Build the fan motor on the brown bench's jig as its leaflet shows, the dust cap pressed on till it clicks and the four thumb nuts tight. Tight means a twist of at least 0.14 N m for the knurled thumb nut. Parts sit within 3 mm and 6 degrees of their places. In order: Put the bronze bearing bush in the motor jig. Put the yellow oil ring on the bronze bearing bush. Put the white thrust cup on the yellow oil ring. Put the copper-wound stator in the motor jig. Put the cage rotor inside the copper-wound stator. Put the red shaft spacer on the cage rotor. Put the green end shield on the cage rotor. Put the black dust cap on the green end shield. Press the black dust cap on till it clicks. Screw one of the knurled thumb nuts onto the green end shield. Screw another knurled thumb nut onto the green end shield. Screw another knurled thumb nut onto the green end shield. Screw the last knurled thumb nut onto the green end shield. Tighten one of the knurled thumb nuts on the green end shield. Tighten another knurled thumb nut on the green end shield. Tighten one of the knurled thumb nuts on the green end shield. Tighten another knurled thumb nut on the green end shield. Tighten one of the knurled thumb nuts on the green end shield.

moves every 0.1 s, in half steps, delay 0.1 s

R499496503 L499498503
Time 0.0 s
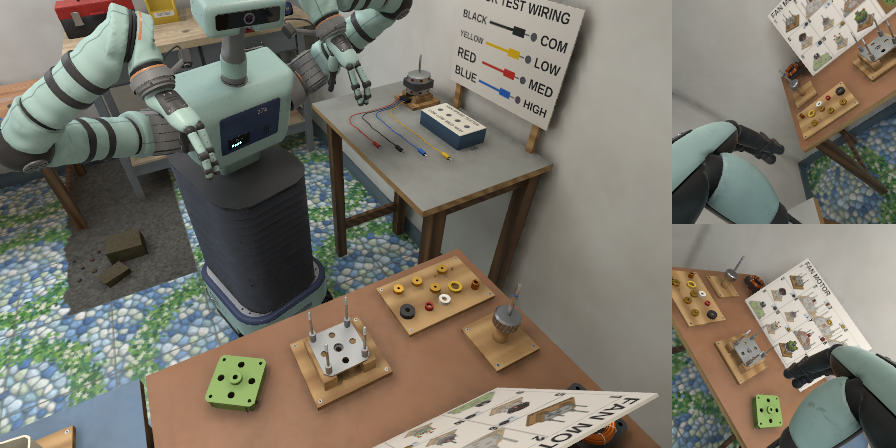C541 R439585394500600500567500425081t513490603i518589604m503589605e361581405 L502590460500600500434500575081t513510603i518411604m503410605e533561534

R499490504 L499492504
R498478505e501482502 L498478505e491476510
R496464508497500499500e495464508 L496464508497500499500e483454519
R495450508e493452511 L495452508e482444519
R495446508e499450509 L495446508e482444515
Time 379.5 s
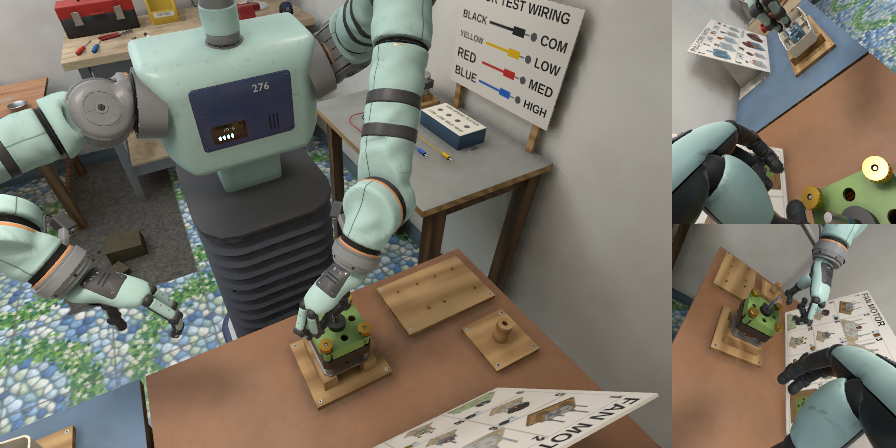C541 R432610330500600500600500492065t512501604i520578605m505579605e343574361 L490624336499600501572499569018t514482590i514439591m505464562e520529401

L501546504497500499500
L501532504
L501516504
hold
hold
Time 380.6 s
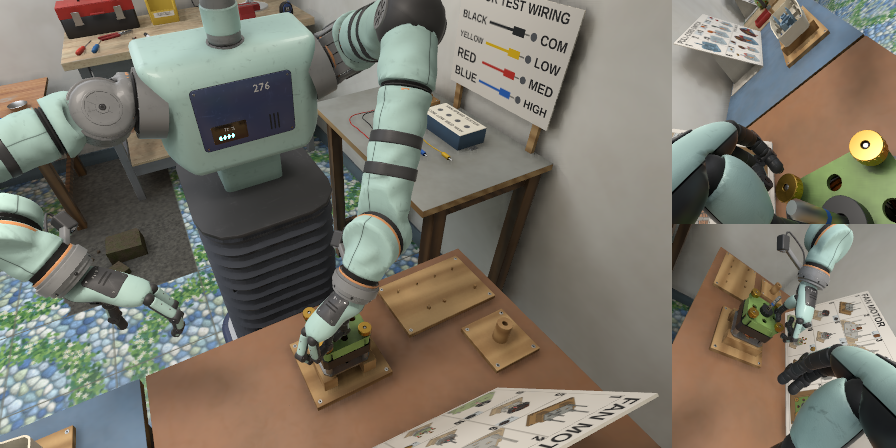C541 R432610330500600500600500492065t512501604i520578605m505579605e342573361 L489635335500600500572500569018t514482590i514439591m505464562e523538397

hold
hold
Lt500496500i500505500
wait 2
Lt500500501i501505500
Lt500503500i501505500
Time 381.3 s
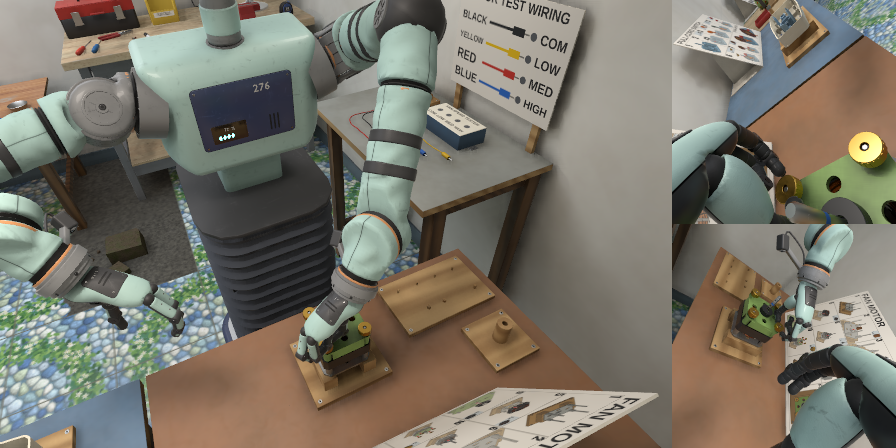C541 R432610330500600500600500492065t512501604i520578605m505579605e342573361 L489635335500600500573500569013t514479590i514444591m505464562e523537397

hold
Li500505500
Lt500496499i500503499
Lt501487496i502510494m500500498
Lt502480492i504516489m500500497
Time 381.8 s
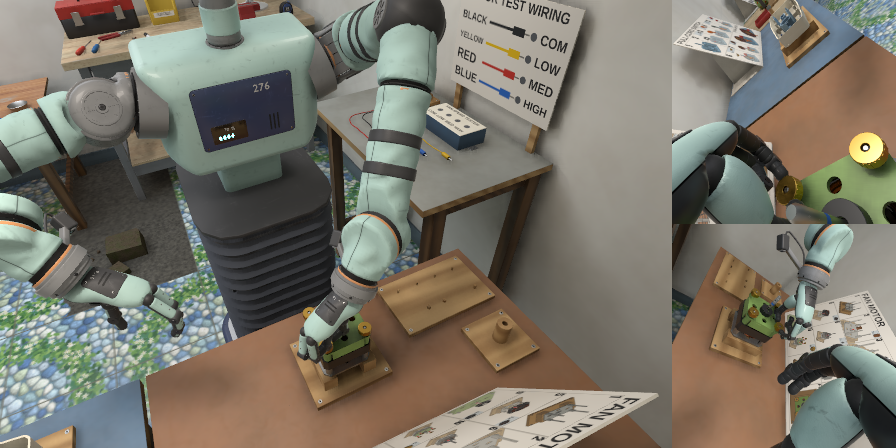C541 R432610330500600500600500492065t512501604i520578605m505579605e342573361 L489635335500600500573500569012t514481590i515449592m505464562e523537397

Lt502479491i504518488
Lt502479490i504520487m500500497
Lt503478489m500500497
L501498504i505521485
L501498504501520502500m500500497
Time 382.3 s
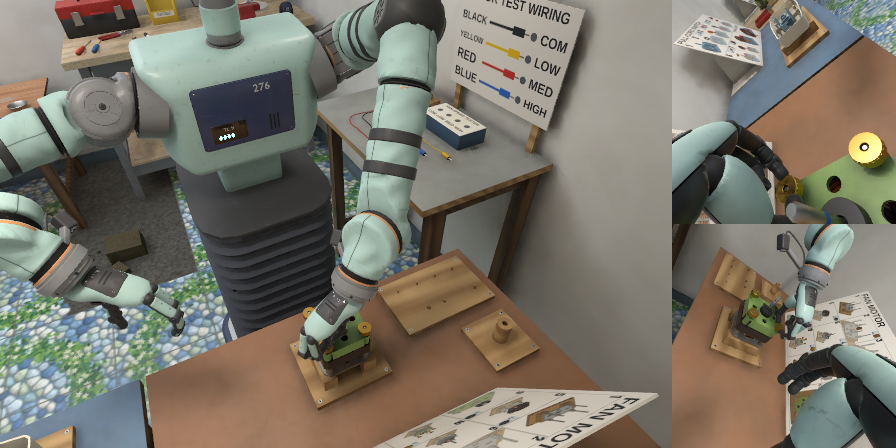C541 R432610331500600500600500492065t512501604i520578605m505579605e342573361 L489635335500600500572500569008t514477591i515449592m506464558e523537397

L501498504501554502500e512532491
L499498504500578500500e524554485
L499498504500584500500m500499498e522570484
L499498504498584501500e512580481
L502500506498584501500
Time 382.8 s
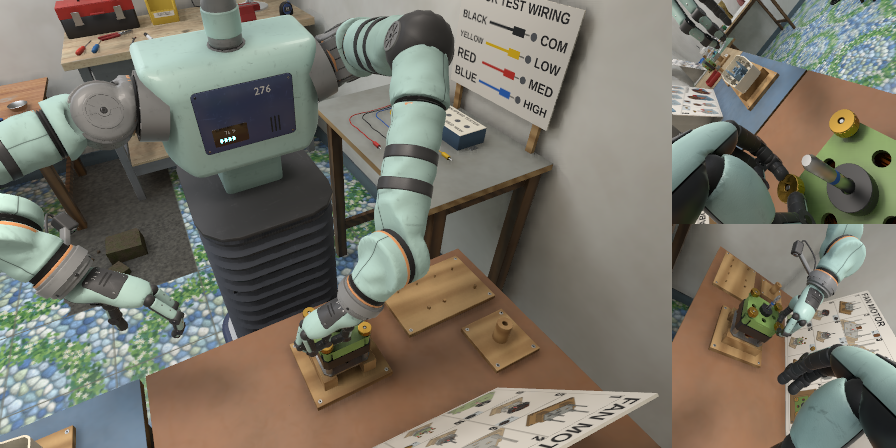C541 R432610330500600500600500492065t512501604i520578605m505579605e342573361 L489635335500600501597500524008t518477591i515449592m506463554e526547395

L502500506500584500500
L501500504499586498500t497480488e437590474
L503500503500566500500
L503500503500528500500
hold
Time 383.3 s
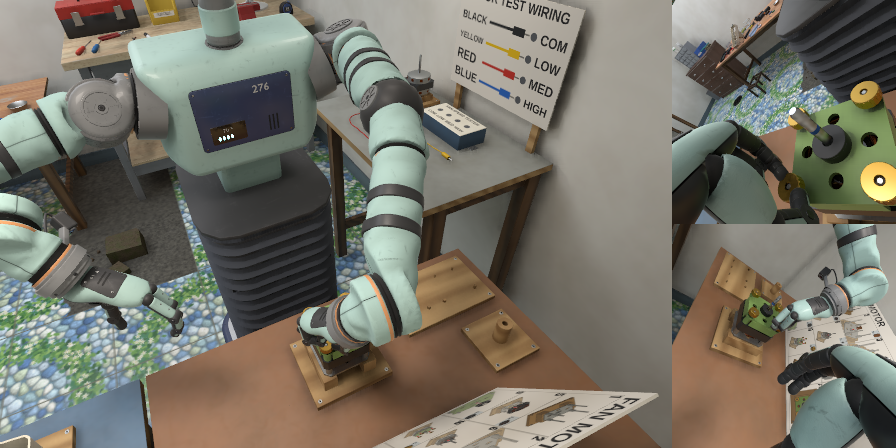C541 R432610331500600500600500492065t512501604i520578605m505579605e342574361 L489635335500600501587501451008t520476591i515448593m506463553e516567389

L506500504498502501500
hold
Lt495481488m500500499
Lt497489495i502512493
Lt500500501i500501500m500500501
L503500503t500501500i500499500m500500501
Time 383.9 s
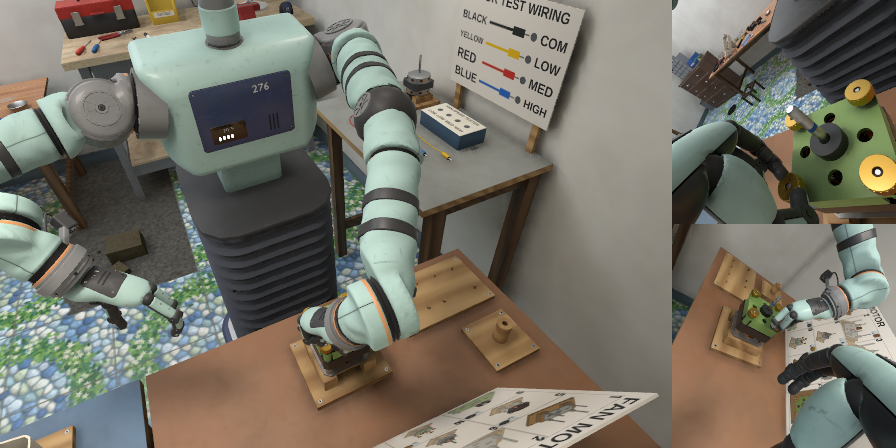C541 R432610331500600500600500492065t512501604i520578605m505579605e343574361 L489635335500600501586500449008t520476591i515448593m506463553e515568389

Lt500503500i500499500
Lt500503500i500499500
L502496506t500504500i500498500
Lt497505500i499493499m500501503
Lt496503499i500493498m500500505
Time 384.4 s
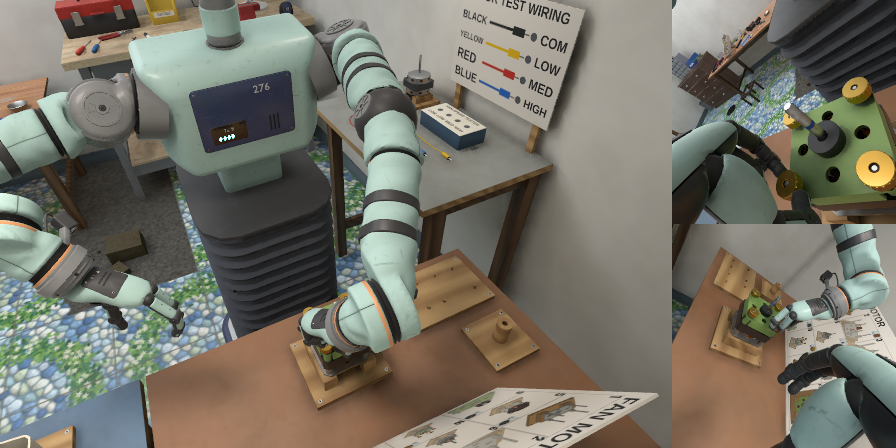C541 R432610330500600500600500492065t512501604i520578605m505579605e342574361 L489635335500600501586500449012t520478591i514445593m506463554e515568389

Lt495501499i499496498m500500505
Li500500499m500500505
L502498506500480500500m500500504e527496505
L501498504500446500500
L501496504500424500500t499500500m500500502
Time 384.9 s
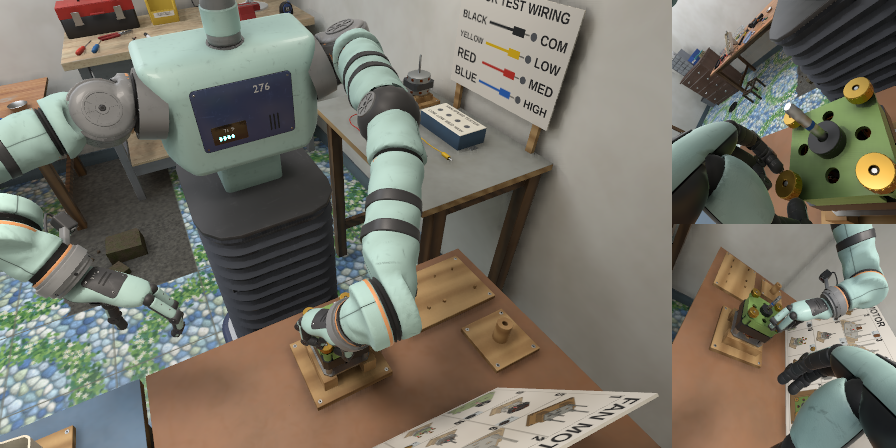C541 R432610330500600500600500492065t512501604i520578605m505579605e342573361 L489635335500600501589500454017t515481590i514440591m506463560e518567389

L502496506500416500500
L501494504498414501500
L499494504498414501500
L499496504498416501500
L501496504499416503500
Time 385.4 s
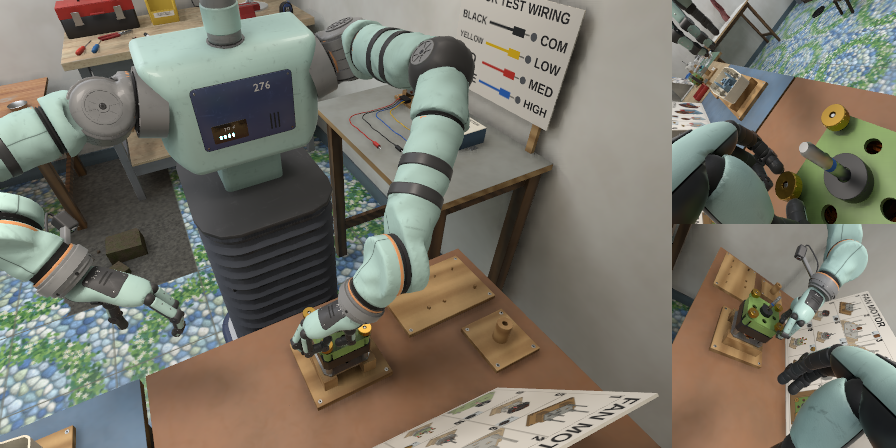C541 R432610331500600500600500492065t512501604i520578605m505579605e342573361 L489635335501600501596499529017t514481590i514440591m505463562e535552397

L503496503499434503500
L503496503500470500500
hold
L501498502
hold
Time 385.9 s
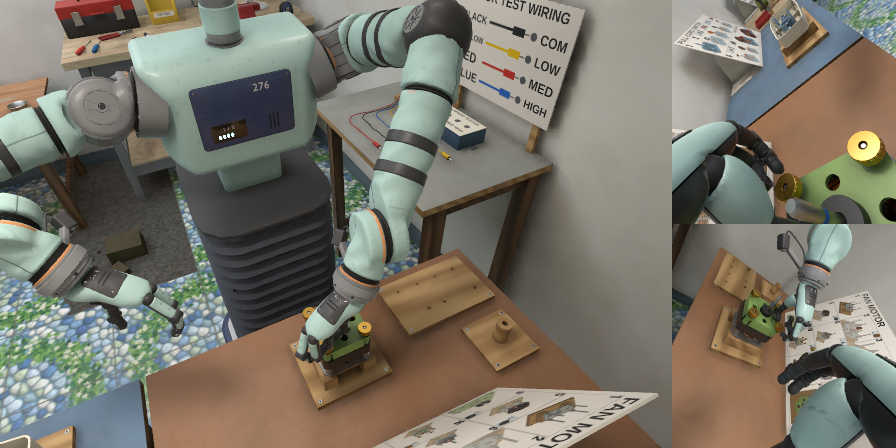C541 R432610330500600500600500492065t512501604i520578605m505579605e342573361 L490635335499600501573500569017t514481590i514440591m505463562e533543399

Lt500495500i500505500
hold
hold
Li500505500
L501496502500498500500t500503500i501505500
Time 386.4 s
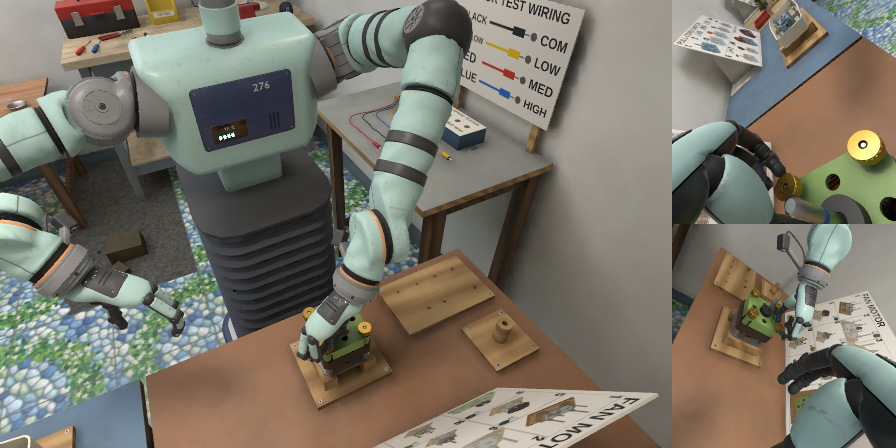C541 R432610331500600500600500492065t512501604i520578605m505579605e342573361 L490635335500600501573500568011t514477591i514445591m506463562e533543399

hold
Lt500497498i500503498
Lt501487495i502510494m500500498
Lt502480491i503516489m500500497
Lt502480490i504518488
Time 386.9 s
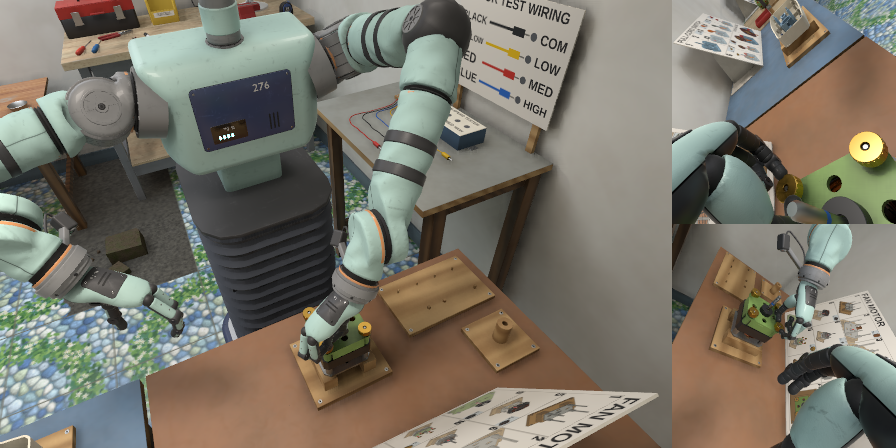C541 R432610330500600500600500492065t512501604i520578605m505579605e342573361 L489635335500600501572500569009t514477590i515448591m506463562e532542399

Lt503479489i504520487m500500497
Lt502479489m500500497
L499498504498520501500
L499498504498554501500m500500497
L499500504500578500500
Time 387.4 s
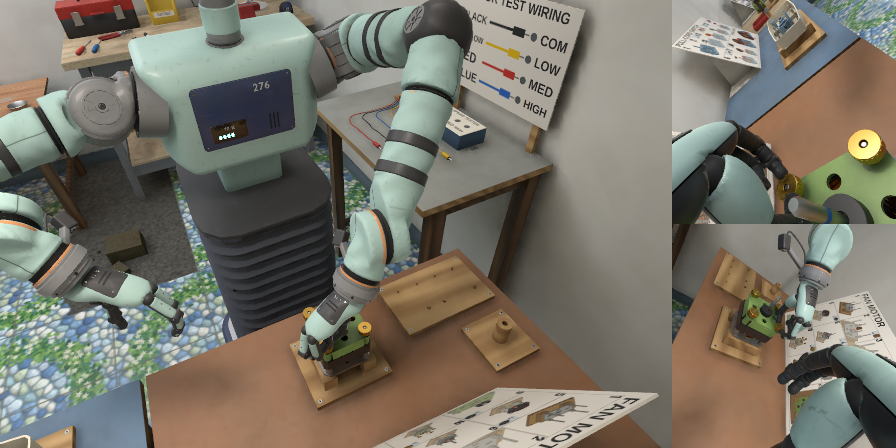C541 R432610331500600500600500492065t512501604i520578605m505579605e342573361 L490635335500600500576500565008t515476591i515448592m506463557e534544399

L499500504500584500500
L499500504500586500500i505521485m500500498
L500500506500586500500
L500500506500586500500
L501500504500586500500t496480488m500499498
